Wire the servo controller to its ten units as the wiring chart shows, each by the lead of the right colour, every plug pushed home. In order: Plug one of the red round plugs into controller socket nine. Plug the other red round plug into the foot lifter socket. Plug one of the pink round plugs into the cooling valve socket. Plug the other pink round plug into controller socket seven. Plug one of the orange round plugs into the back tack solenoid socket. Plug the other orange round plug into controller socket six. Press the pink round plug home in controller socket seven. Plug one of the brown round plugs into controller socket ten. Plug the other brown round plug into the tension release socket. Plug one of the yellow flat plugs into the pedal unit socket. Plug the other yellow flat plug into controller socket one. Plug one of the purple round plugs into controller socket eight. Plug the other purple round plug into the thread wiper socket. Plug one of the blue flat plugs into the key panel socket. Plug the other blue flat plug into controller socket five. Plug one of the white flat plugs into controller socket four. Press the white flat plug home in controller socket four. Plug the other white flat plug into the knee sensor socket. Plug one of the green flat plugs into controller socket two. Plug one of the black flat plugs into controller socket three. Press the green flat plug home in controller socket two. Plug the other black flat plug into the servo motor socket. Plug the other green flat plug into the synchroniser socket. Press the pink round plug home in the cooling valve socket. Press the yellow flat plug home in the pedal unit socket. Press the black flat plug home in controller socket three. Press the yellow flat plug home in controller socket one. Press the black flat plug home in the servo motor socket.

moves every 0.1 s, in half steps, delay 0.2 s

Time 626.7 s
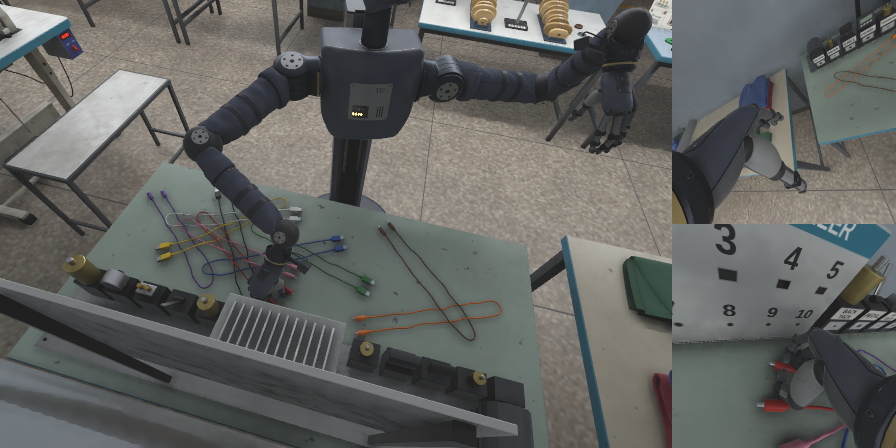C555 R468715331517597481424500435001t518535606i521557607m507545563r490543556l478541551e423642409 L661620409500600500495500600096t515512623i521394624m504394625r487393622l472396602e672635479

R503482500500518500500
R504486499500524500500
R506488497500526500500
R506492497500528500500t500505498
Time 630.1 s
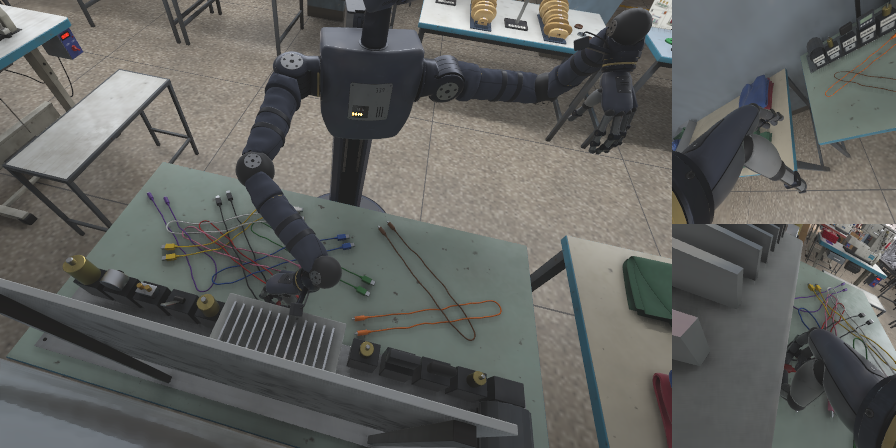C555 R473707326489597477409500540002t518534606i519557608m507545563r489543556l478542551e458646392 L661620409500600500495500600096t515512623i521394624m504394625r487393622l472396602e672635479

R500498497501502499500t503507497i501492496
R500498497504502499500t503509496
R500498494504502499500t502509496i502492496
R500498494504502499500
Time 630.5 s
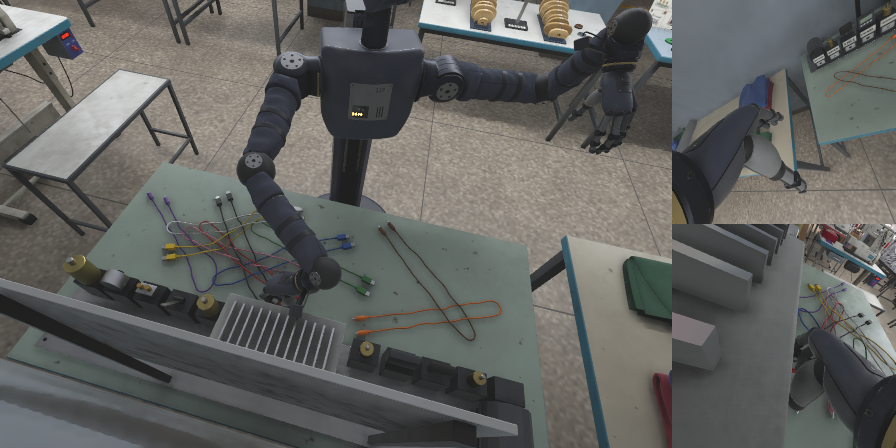C555 R473706325490597478409500541002t519534606i519557607m507545563r489543556l478542551e460646391 L661620409500600500495500600096t515512623i521394624m504394625r487393622l472396602e672635479

R500498494503500497500
R499498493503500497500
R497498494504502499500
R499498496
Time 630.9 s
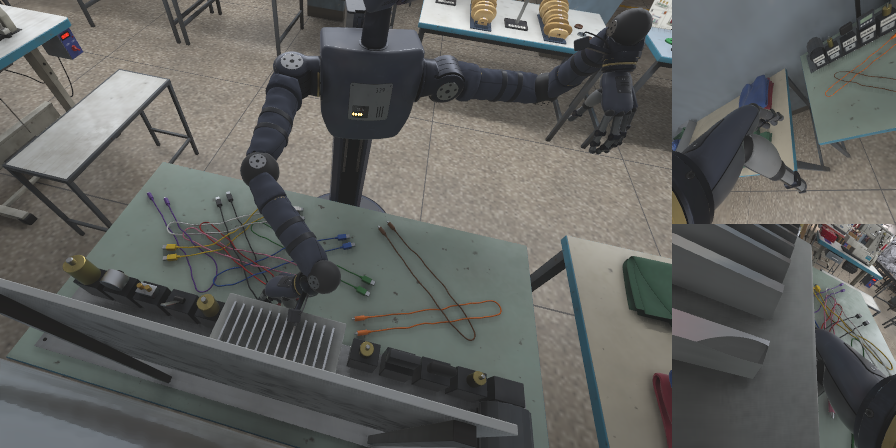C555 R473706324491598481409500542001t519535606i520557608m507545563r489543556l478542551e462645391 L661620409500600500495500600096t515512623i521394624m504394625r487393622l472396602e672635479

R500498497501500499500
R501498499501500499500
hold
hold
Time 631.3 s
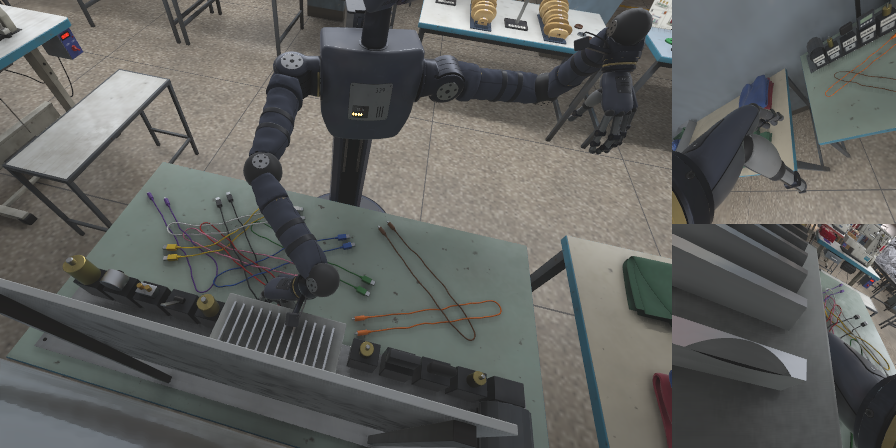C555 R473706323492598483409500542001t519535606i520557608m507545563r489543556l478542551e463645390 L661620409500600500495500600096t515512623i521394624m504394625r487393622l472396602e672635479

hold
hold
hold
hold
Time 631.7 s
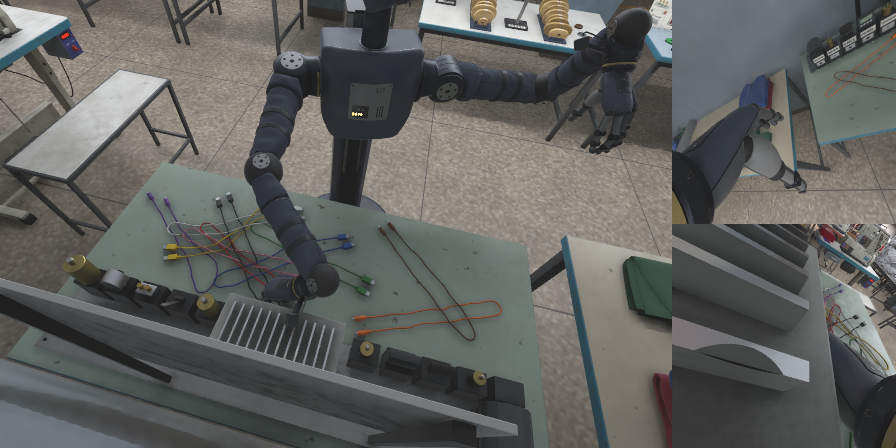C555 R473706323492598483409500542001t519535606i520557608m507545563r489543556l478542551e464645390 L661620409500600500495500600096t515512623i521394624m504394625r487393622l472396602e672635479

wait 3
R499500499
R499500499504500499500
R499500499
R499500499504500499500
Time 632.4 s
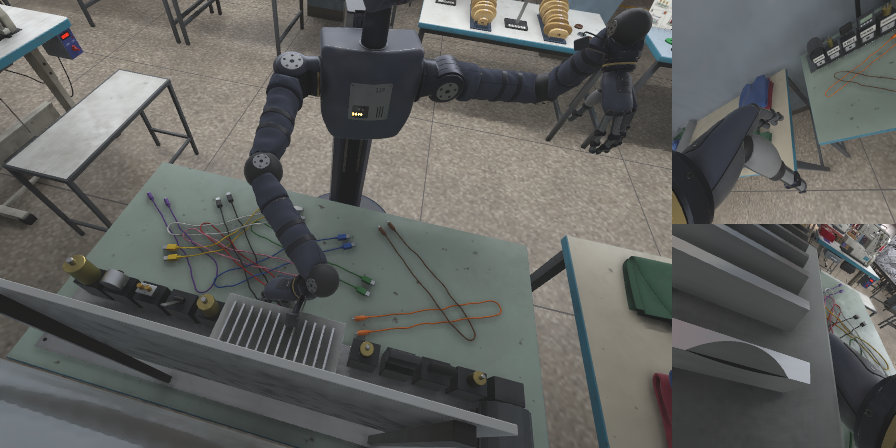C555 R472706323492598483409500542001t519535606i520557608m507545563r489543556l478542551e464645390 L661620409500600500495500600096t515512623i521394624m504394625r487393622l472396602e672635479

R497500497
hold
R500498497
R499498496t502509496i501490495
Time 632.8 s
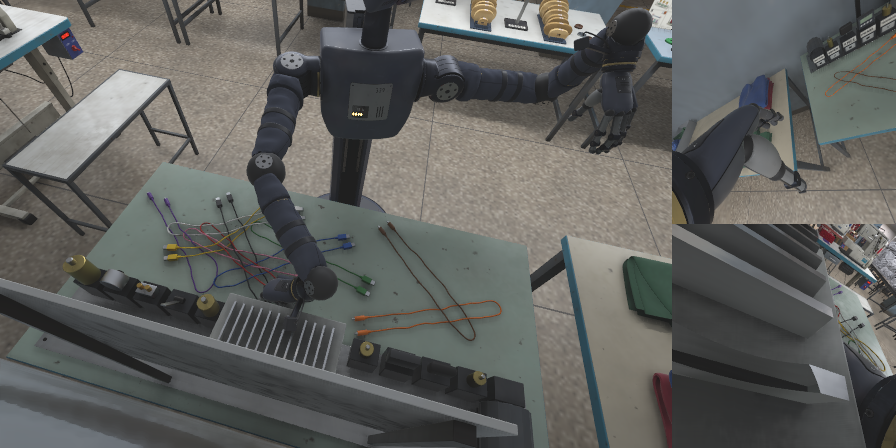C555 R472706323493599486409500542001t519535606i520557608m507545563r489543556l478542551e466645390 L661620409500600500495500600096t515512623i521394624m504394625r487393622l472396602e672635479

hold
R499500496
Rt502511494i500489493
Rt503513493i501487492
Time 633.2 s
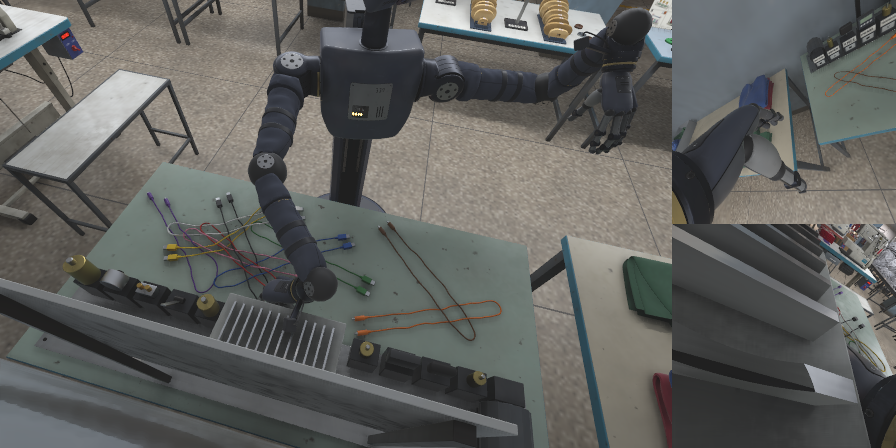C555 R472706323493599486409500542001t518535606i521557608m507545563r489543556l478542551e466645390 L661620409500600500495500600096t515512623i521394624m504394625r487393622l472396602e672635479

R499500496t503515492i502486491
Rt503517491i503484490
R500500500t503518489i504483488
hold
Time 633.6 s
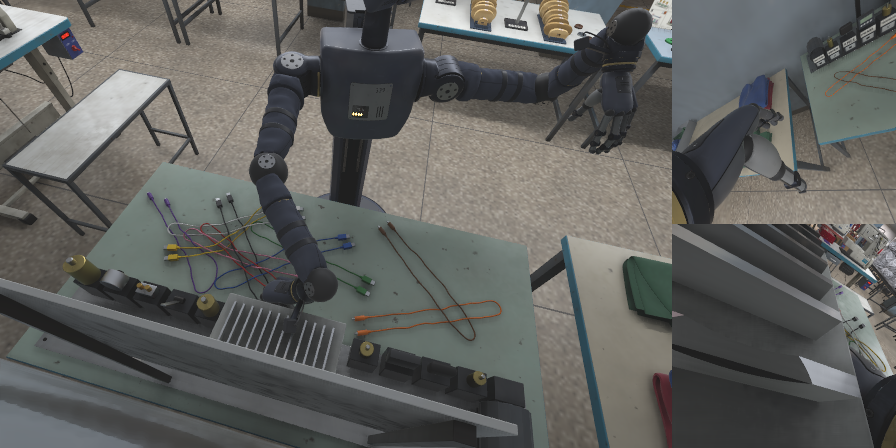C555 R472706322493599486409500542001t518535606i519557608m507545563r489543556l478542551e467645390 L661620409500600500495500600096t515512623i521394624m504394625r487393622l472396602e672635479

hold
Rt503518490
hold
hold
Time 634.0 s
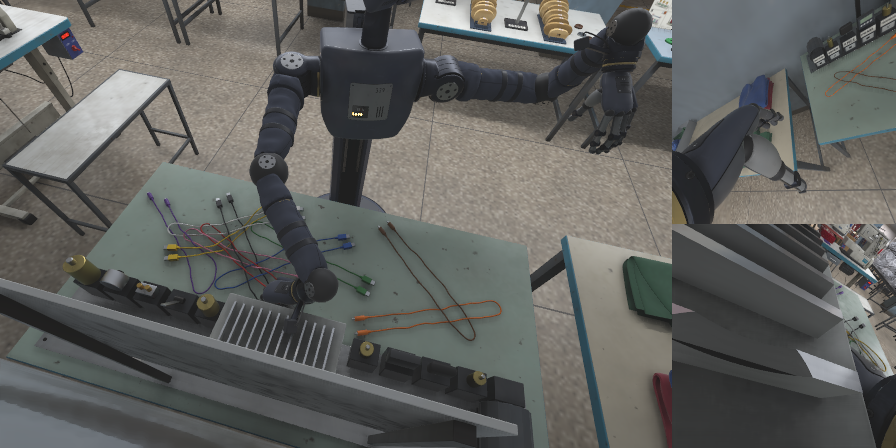C555 R472706322493599485409500542000t518535606i519556608m507545563r489543556l478542551e467645390 L661620409500600500495500600096t515512623i521394624m504394625r487393622l472396602e672635479

R497500500
R496500499
R494500497
R494500494
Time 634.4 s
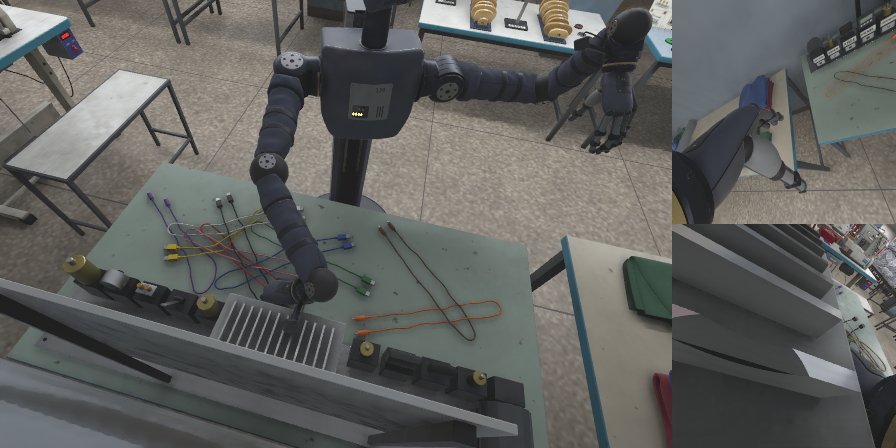C555 R472706322493599486409500542000t518535606i519556608m507545563r489543556l478542551e467645390 L661620409500600500495500600096t515512623i521394624m504394625r487393622l472396602e672635479

R493500493
R493500496
hold
R494500494
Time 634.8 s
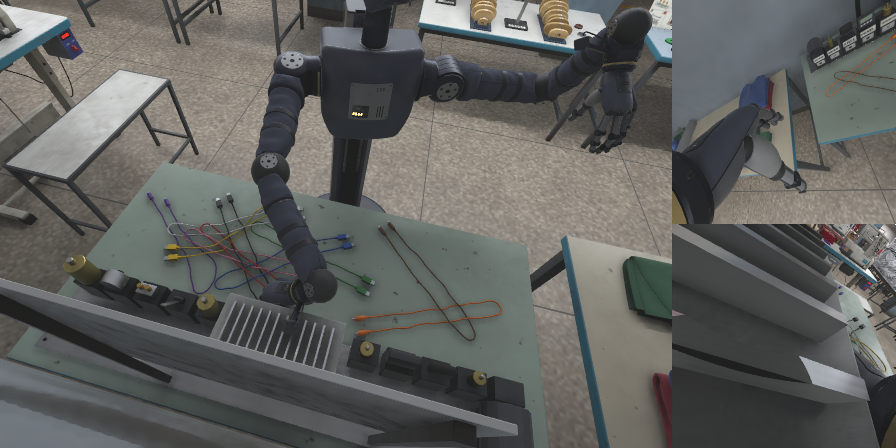C555 R472706322493599486409500542000t517535606i519557608m507545563r489543556l478542551e468645390 L661620409500600500495500600096t515512623i521394624m504394625r487393622l472396602e672635479

hold
hold
R494500494
hold
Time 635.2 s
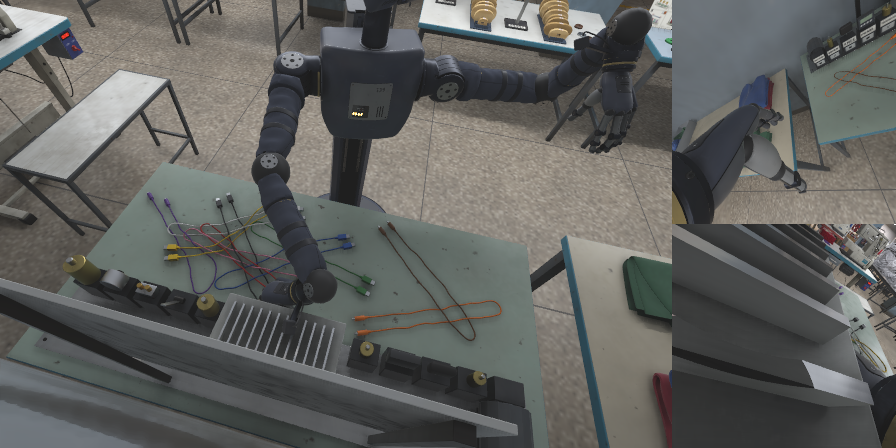C555 R472706321493599486409500542000t517535606i519557608m507545563r489543556l478542551e468645390 L661620409500600500495500600096t515512623i521394624m504394625r487393622l472396602e672635479

R496500493
hold
hold
hold
